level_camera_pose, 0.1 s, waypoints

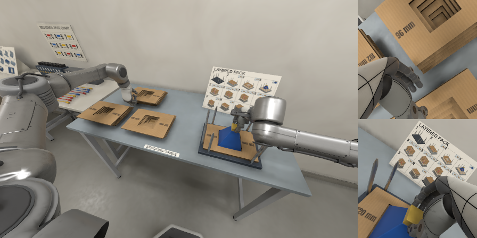R 280 413 410, -4 99 9, 33 -8 94, 32, tips 15 26 134, 26 74 135, 7 75 135, -11 46 60. L -304 434 718, 23 60 77, 18 -80 57, 38, tips 14 -23 134, 26 -78 136, 7 -78 135, -11 -43 71. Base. Head 14 41. Camera 552, 0 66 75, 100 0 0
R570603353496599509533492594032t500500500i500500500m500500500r500500500 L424609430523560577518420557038t500500500i500500500m500500500r500500500 B500500500 E500500

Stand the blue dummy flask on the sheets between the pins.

R569604353501600508532492594018t501528492i498487497m500488496r500499501 Li499500499 B500499500 E499500
